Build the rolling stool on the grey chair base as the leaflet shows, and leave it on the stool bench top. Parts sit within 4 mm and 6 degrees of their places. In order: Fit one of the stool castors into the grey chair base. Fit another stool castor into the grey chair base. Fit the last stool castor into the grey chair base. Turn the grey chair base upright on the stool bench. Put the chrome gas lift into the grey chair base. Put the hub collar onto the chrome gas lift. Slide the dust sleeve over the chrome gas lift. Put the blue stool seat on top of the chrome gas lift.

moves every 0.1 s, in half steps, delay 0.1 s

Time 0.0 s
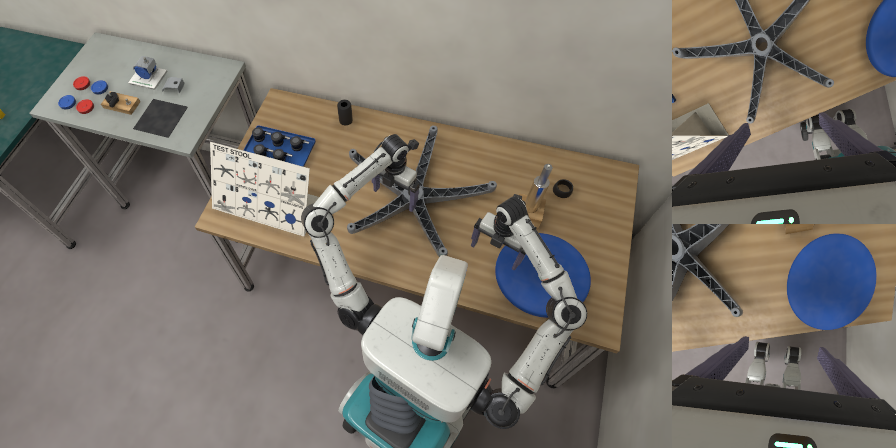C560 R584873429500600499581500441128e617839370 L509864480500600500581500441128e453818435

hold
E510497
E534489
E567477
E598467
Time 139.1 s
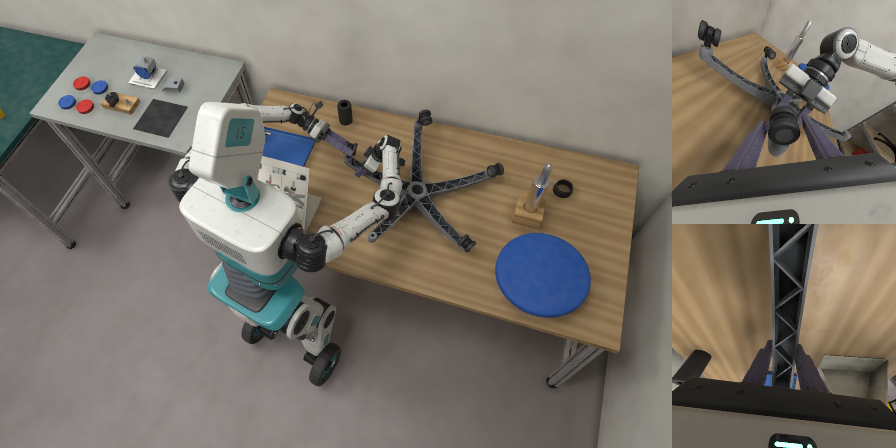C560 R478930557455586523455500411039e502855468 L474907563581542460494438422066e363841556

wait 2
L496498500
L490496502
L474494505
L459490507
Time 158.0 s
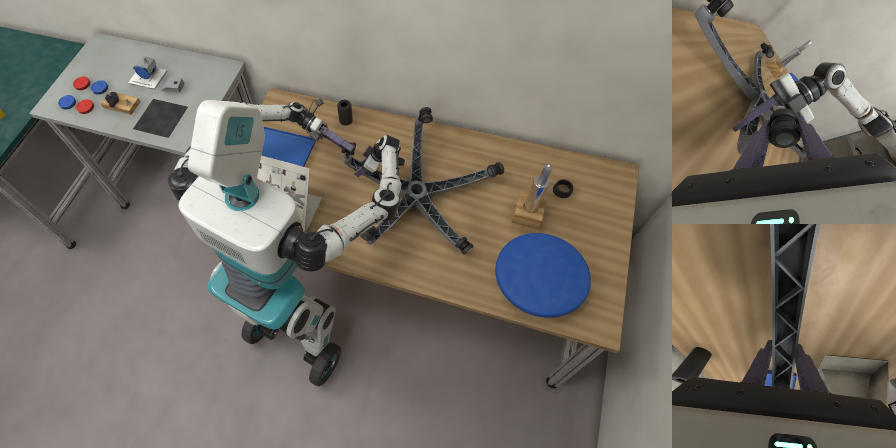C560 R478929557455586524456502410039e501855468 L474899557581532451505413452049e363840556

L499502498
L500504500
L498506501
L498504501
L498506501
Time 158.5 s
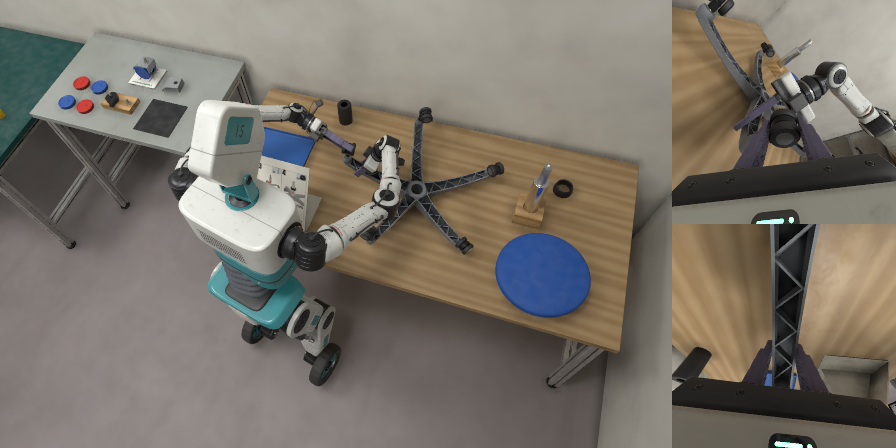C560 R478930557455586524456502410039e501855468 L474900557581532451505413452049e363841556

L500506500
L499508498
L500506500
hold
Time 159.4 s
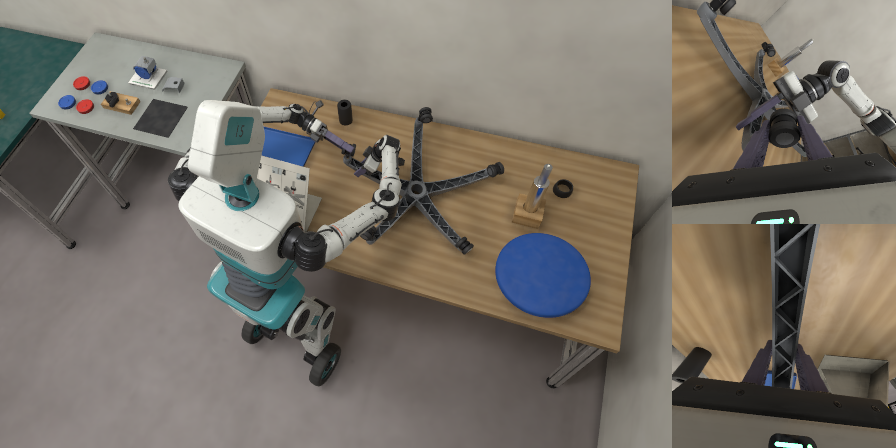C560 R478930557455586524456502410039e501855468 L474901558581531451504413451049e364842555

L501500506508502499500
L499502509510500498500
L499504509512502497500
L500504511514502496500
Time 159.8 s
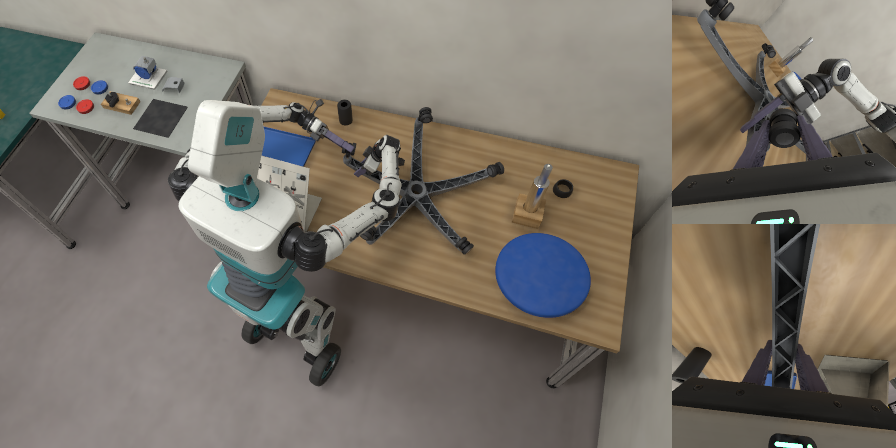C560 R478930557455586523456502410039e501855468 L474902560581533452502416446049e364842555

L501506508514502498500
L501506508513502499500
L499504509513502499500
L499506507514502496500e501492502
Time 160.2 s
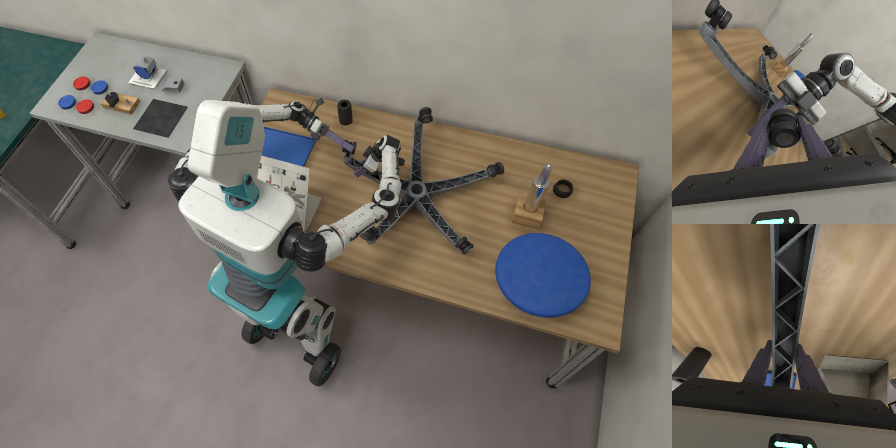C560 R478930557455586524456502410039e501855468 L474903562581537454500422437049e365842555

L498506505515502496500
L499506503516504497500
L499502503516504497500
L498506501514502498500
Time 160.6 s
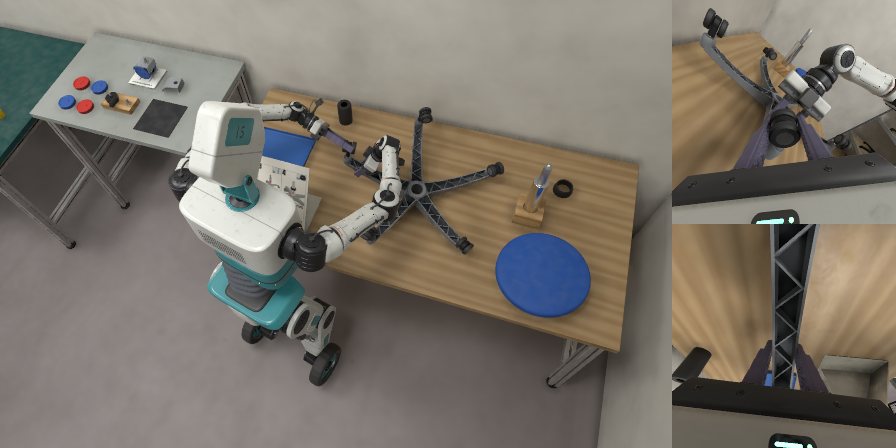C560 R478930557455586523456501410039e502855468 L474904563581539457496430429049e364841555

L498508501514502498500
L498506501512502497500
L500502500508502499500
hold
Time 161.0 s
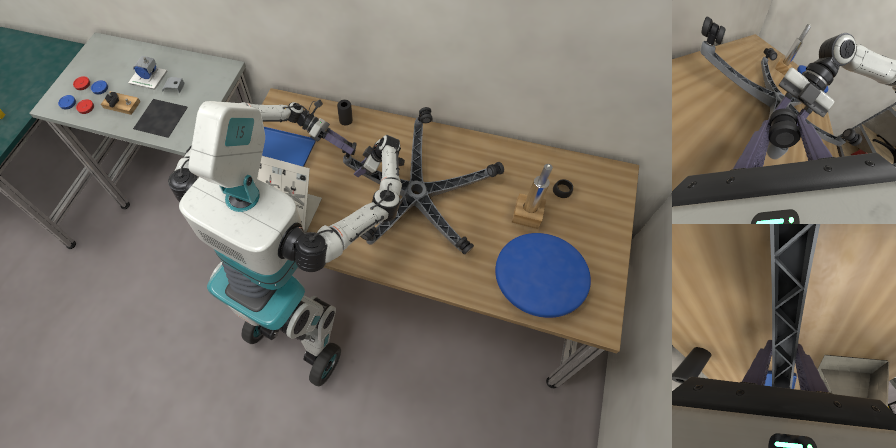C560 R478930557455586523456501410039e502855468 L474906563582542460494437422049e363840556

hold
hold
L499502498
hold
L498506501
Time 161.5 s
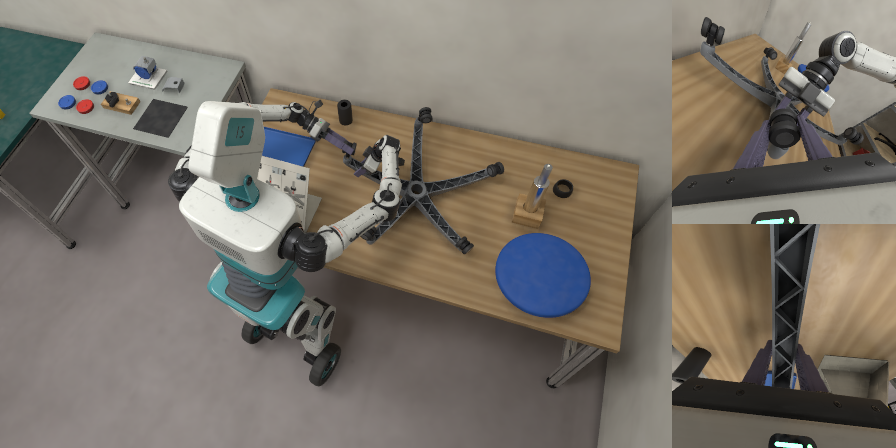C560 R478930557455586523456501410039e502855468 L474906563581542460493438422049e363840556

L496508502
L496512502
L496512502
L498514501
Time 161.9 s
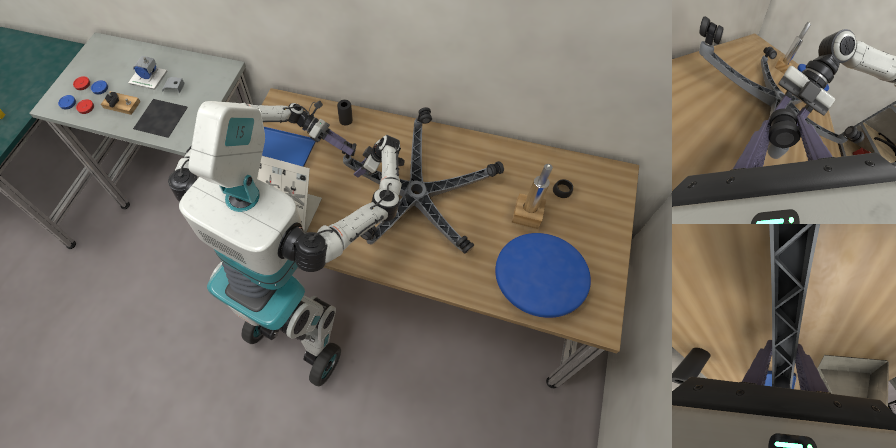C560 R477930557454586523456501410039e501855468 L474907563581542460493438422049e363841556

L498516501
L496518502
L495518504
R507488501 L496516500
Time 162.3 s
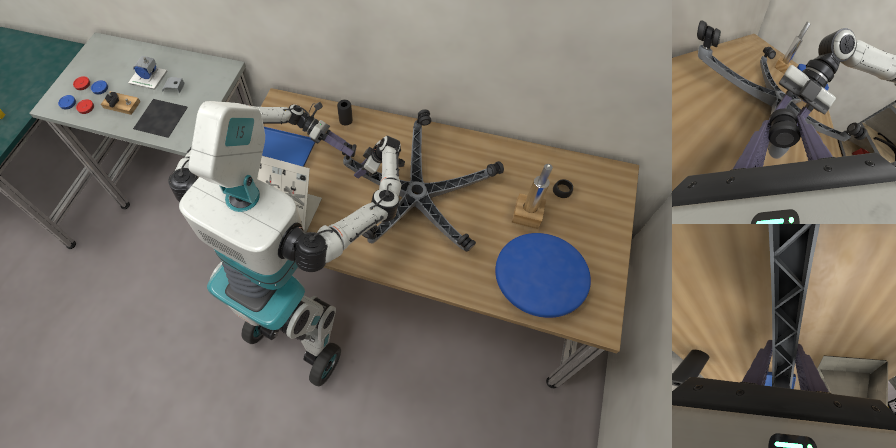C560 R478931557454586522456500410039e501856469 L474909563582541459492438422049e363843556

L494514501
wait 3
L496512500
L496510500
L497506499
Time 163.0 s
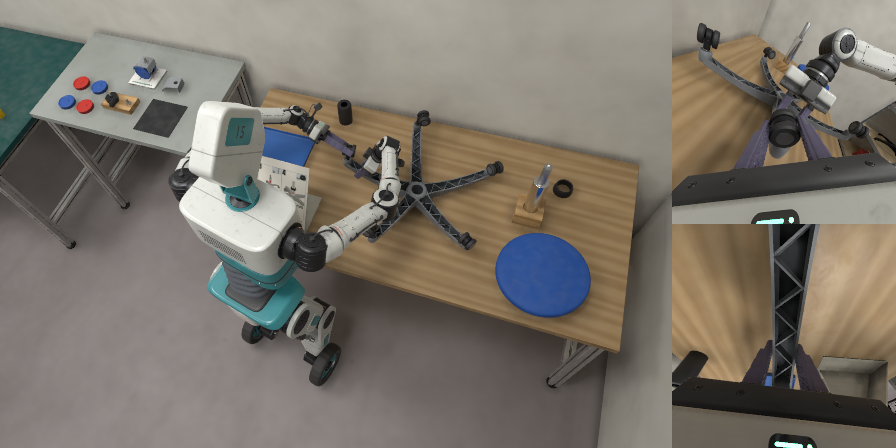C560 R478931556454586522456499410039e501856469 L474909563582541460492438422049e363843556

L497502499
L497496499
L497492499
L498490501
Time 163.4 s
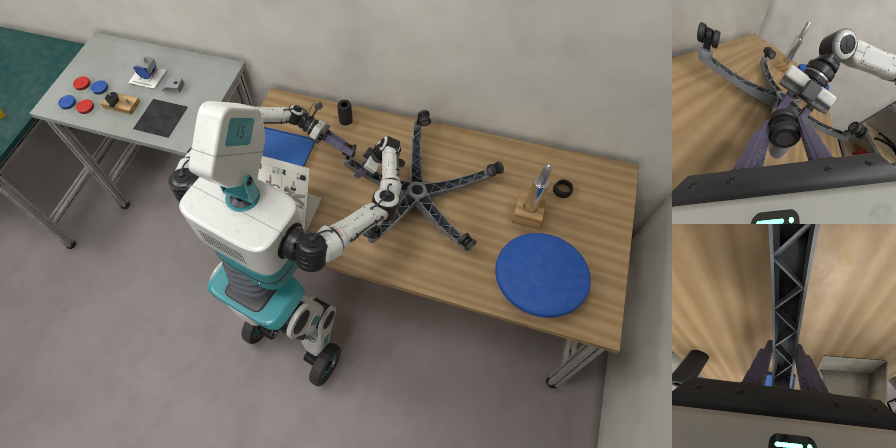C560 R478931556454586522456500410039e501856468 L474908563582541460493438422049e363842556

L498488501
L498490501
L498490501
hold
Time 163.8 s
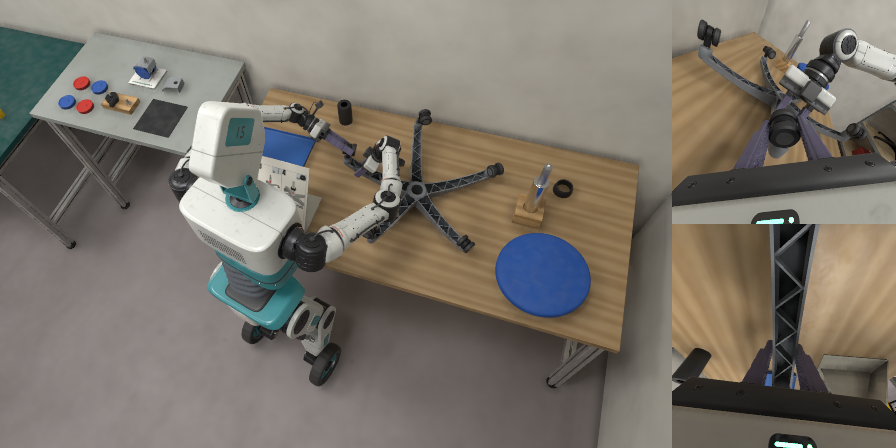C560 R478930557454586523456501410039e502855468 L474907563581543459493438422049e364840556

hold
hold
L496496502499498498521
L495496504
L495498504
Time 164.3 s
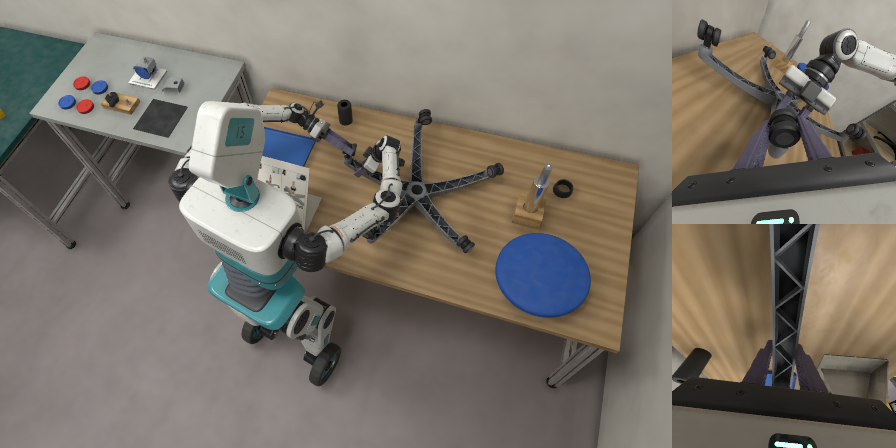C560 R478930557455586523455501410039e502855468 L474907563581542459493438422049e364840556

L496500502
L498504501
L500506500
hold
